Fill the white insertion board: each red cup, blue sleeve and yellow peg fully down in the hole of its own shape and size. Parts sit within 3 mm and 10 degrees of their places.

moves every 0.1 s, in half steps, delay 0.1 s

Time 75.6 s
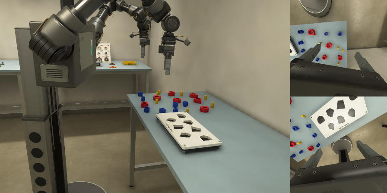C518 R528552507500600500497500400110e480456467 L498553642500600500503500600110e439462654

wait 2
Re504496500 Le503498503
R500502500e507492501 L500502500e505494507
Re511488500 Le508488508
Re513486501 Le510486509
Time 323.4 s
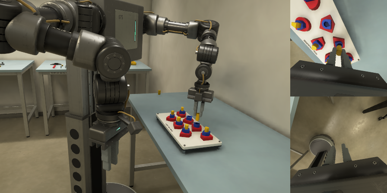C518 R482592376500600500457500410020e428502359 L568602491499600500588501453016e582504543

hold
hold
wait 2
L501502502
L502504504e500496500
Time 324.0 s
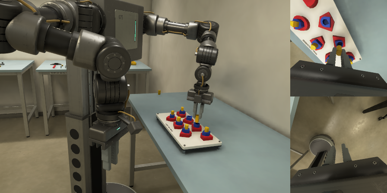C518 R482592376500600500457500410020e428502359 L568603491499600500588501452016e582505542

L502506504
L503506503500498500500
L504508505
L504508505500498500500
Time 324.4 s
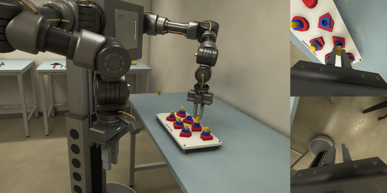C518 R482592376500600500457500410020e428502359 L568604491499600500588501453016e582505543

L502510506
L502510504
L501510502
L500510500
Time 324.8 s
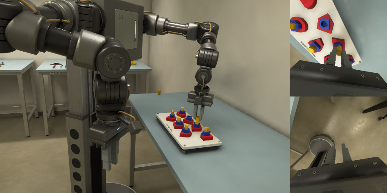C518 R482592376500600500457500410020e428502359 L569606492499600500588501453016e582507543

L500510500
L500510500
L500510500
L498510501
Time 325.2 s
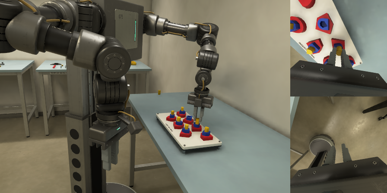C518 R482592376500600500457500410020e428502359 L569608492499600500588501453016e581508543

L498510501
L498508501
L500506500
hold
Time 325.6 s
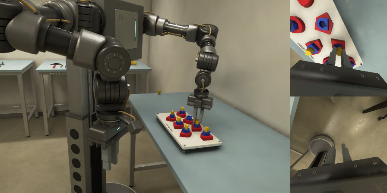C518 R482592376500600500457500410020e428502359 L569610492500600500588501453016e581509543

hold
L502500499 B500500500
hold
hold
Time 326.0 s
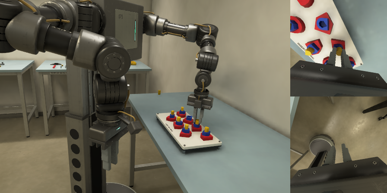C518 R482592376500600500457500410020e428502359 L569609492499600500588501453016e581509543

hold
L500502500500500500510
hold
hold
hold
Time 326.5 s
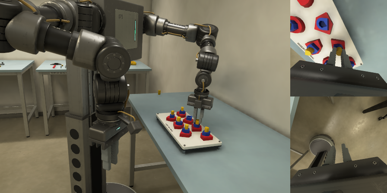C518 R482592376500600500457500410020e428502359 L569610492499600501588501453024e581509542

L500498500
L498488501
L499476503
L503466512
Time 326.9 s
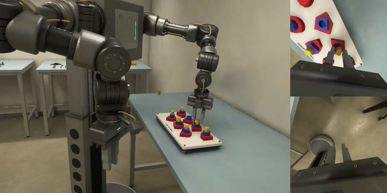C518 R482592376500600500457500410020e428502359 L569608492499600501588501453026e582508543

L510464524500500500516
L523472555500502500500
L536486587500504500500
L548498608500504500500e520486604
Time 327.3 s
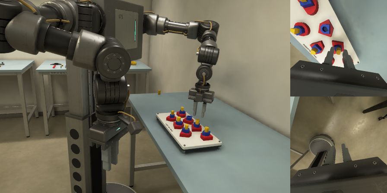C518 R482592376500600500457500410020e428502359 L572602500500600501588501452041e585503554

L549504616498504501500e515484613
L548508619500506500500
L546508620500506500500
L543506618500504500500
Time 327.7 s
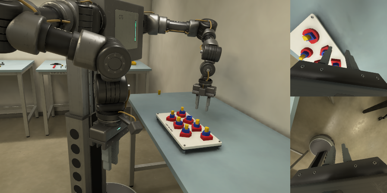C518 R482592376500600500457500410020e428502359 L581603521500600500586500449042e587501572

L539508623500504500500
L531508621500506500500e479492609
L526508624500506500500e472490605
L516508626502506499500
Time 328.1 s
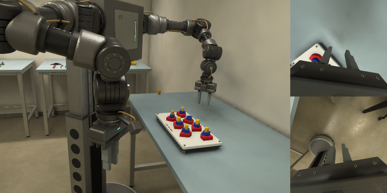C518 R482592376500600500457500410020e428502359 L590604549499600500584500446042e582500602

L510508626502504499500e455506610
L503508625500504500500e445514612
L497508627500504500500e440506605
L488508627500506500500
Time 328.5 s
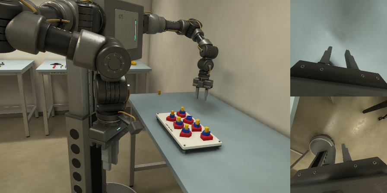C518 R482592376500600500457500410020e428502359 L591606572499600500582500443042e575501619

L481508625500506500500
L471508623502504499500e421512590
L464508621502504499500
L454508617500506500500
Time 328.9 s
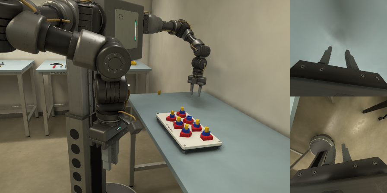C518 R482592376500600500457500410020e428502359 L588608598499600500580500440042e560502639

L444508615500506500500
L434508606500504500500
L425508601500504500500
L416508594500506500500
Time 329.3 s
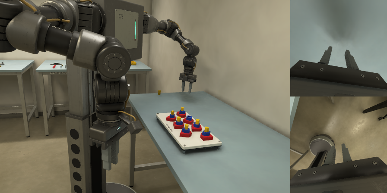C518 R482592376500600500457500410020e428502359 L574610625499600500577500437042e535502657

L408508586500506500500e393492545
L403508580502504499500e393492539
L400508577502504499500e389494531
L404508571500504500500e397488524
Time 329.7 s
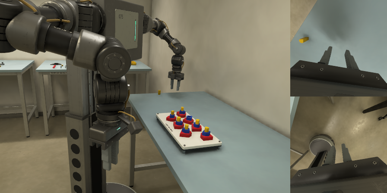C518 R482592376500600500457500410020e428502359 L555611642500600500575500434042e513500665

L409508567500504500500e409486515
L424510556500504500500e428486509
L439516545500504500500e446492505
L460518530e468500501
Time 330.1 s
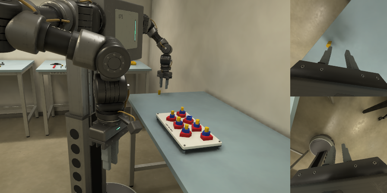C518 R482592376500600500457500410020e428502359 L539613654500600500573500432042e500498667

L479516517
L492510508
L496506502
hold
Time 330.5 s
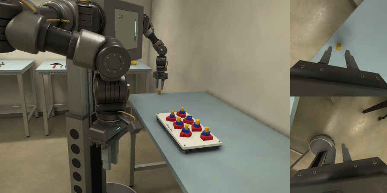C518 R482592376500600500457500410020e428502359 L533616659500600500572500431042e496498667

hold
L500514500500502500488
L498528501
L499532503
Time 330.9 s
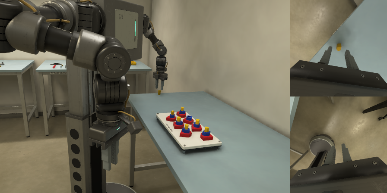C518 R482592376500600500457500410020e428502359 L533618659500600500572500430042e497499667

L500526500
L500514500
hold
hold
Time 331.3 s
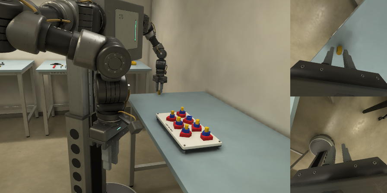C518 R482592376500600500457500410020e428502359 L533623659500600500572500430030e500501667

L500500500500500500481
hold
L502500499
hold
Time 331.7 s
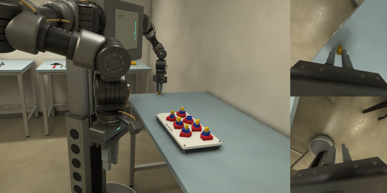C518 R482592376500600500457500410020e428502359 L533623659500600500572500430014e500501667

hold
hold
L502484499
L508468494500502500500
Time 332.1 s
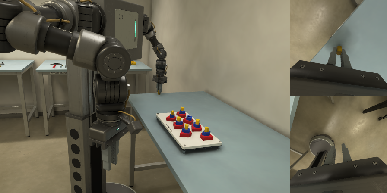C518 R482592376500600500457500410020e428502359 L533622659500600500572500430014e500500667

L529458475500506500500
L554456453500510500500e527494497
L579466436501512502500e559504495
L595478426501514502500e586510488
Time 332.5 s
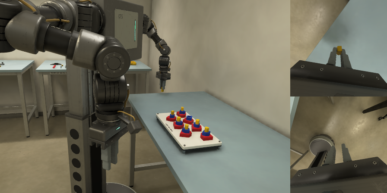C518 R481592376500600500457500410020e428502359 L543613650500600500567500426014e504499667

L597488420500516500500e598512480
L596488418500516500500e605512471
L590490414500514500500
L586488410500514500500
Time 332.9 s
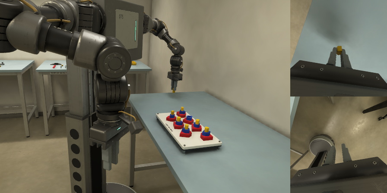C518 R482592376500600500457500410020e428502359 L563611634500600500559501419014e526501661

L576488403500516500500
L571488396500516500500
L563490391500516500500
L551490390500516500500
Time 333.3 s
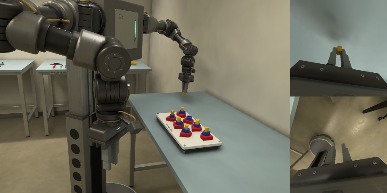C518 R482592376500600500457500410020e428502359 L576609615500600501551501414014e542502653

L543488384498516501500e588498426
L535488381498516501500e585496419
L528488380500516500500e579496415
L517488376500516500500
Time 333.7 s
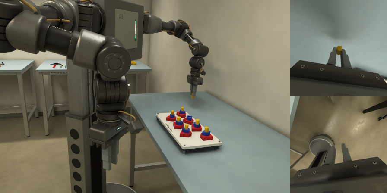C518 R482592376500600500457500410020e428502359 L585607591499600500540500408014e561502638

L507488378500516500500
L496488376500516500500
L483488377500516500500
L473488379500516500500e547500396
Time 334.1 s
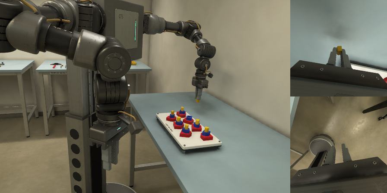C518 R482592376500600500457500410020e428502359 L586604565500600501529501404014e575503618

L464490383498516501500e540494394
L454488385498516501500e533498393
L445488391500516500500e525506390
L438490394500516500500e519506386
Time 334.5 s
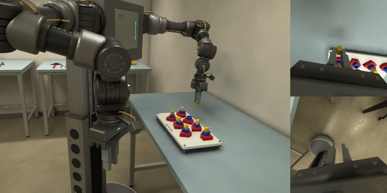C518 R482592376500600500457500410020e428502359 L576602538499600501517501401014e585503590

L438492400500514500500e512506389
L444492408500514500500e504502392
L452498422498512501500
L463506442498508501500
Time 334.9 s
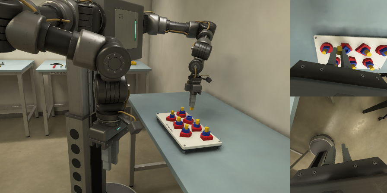C518 R482592376500600500457500410020e428502359 L566600520500600501508501400014e587504572

L476510463500506500500
L488512481
L495510493
hold
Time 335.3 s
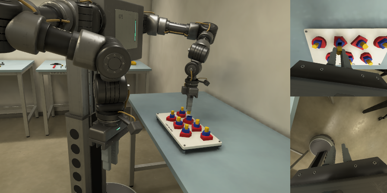C518 R482592376500600500457500410020e428502359 L561603513500600501504501400014e586507561

L500500500
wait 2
L500502500
L503504501
L504506500
L507506501
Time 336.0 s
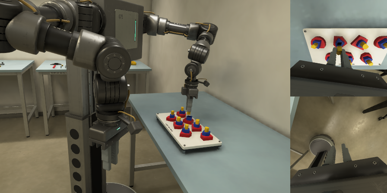C518 R482592376500600500457500410020e428502359 L562603513500600501504501400014e586507561

L507508501
L507508501
L504508500
L503510501
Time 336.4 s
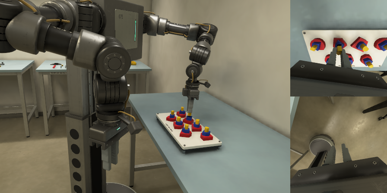C518 R482592376500600500457500410020e428502359 L563605513500600501504501400014e586508562

L500510500
L500510500
L500510500
L500510500
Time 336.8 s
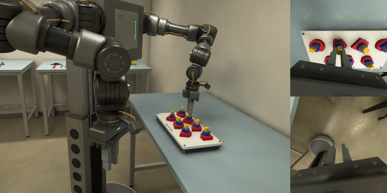C518 R482592376500600500457500410020e428502359 L563607513500600501504501400014e585509562

L500510500
L500510500
L500510500
L500508500
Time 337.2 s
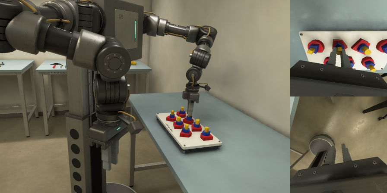C518 R482592376500600500457500410020e428502359 L563609513500600501504501400014e585512561

hold
L501502502
hold
hold
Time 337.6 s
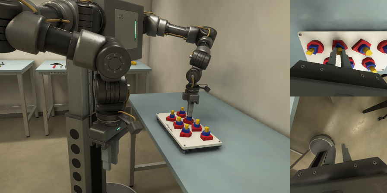C518 R482592376500600500457500410020e428502359 L563610513500600501504501400014e585512562

L500500500500500500510
hold
hold
hold
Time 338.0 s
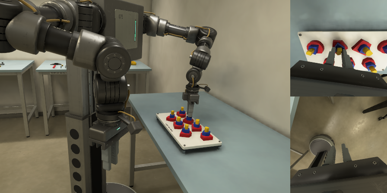C518 R482592376500600500457500410020e428502359 L563610513500600501504501400024e585512562

L500498500
L500490500
L500476500
L498454501
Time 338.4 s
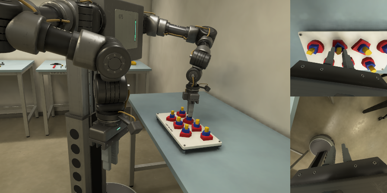C518 R482592376500600500457500410020e428502359 L563609513500600501504501400024e585512562

L498438501500500500540
L500428500500498500540e505440502
L500428500500500500540e504426498
L500436500500500500540e501424497
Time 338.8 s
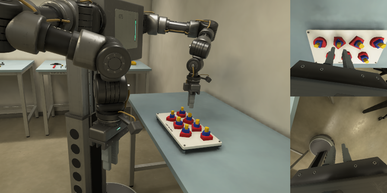C518 R482592376500600500457500410020e428502359 L563594513500600500505500400038e586498562

L500446500500500500532e497440499
L500458500
L500468500
hold
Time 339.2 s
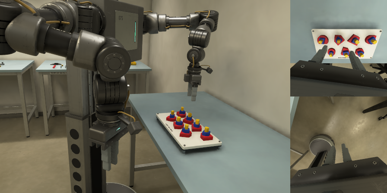C518 R482592376500600500457500410020e428503359 L563584513500600500505500400070e586489562

L501500502
hold
L500502500
hold
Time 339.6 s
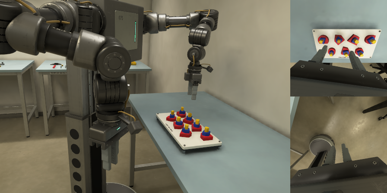C518 R482592376500600500457500410020e428503359 L563584513500600500505500400070e586489563

hold
hold
hold
hold
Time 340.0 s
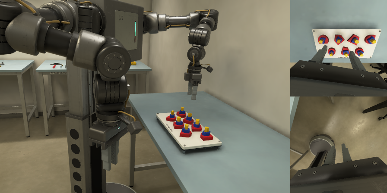C518 R482592376500600500457500410020e428503359 L563584513500600500505500400070e586489563

hold
hold
hold
hold
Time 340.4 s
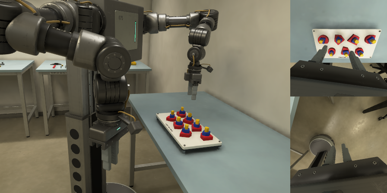C518 R482592376500600500457500410020e428503359 L563584513500600500505500400070e586489563

done
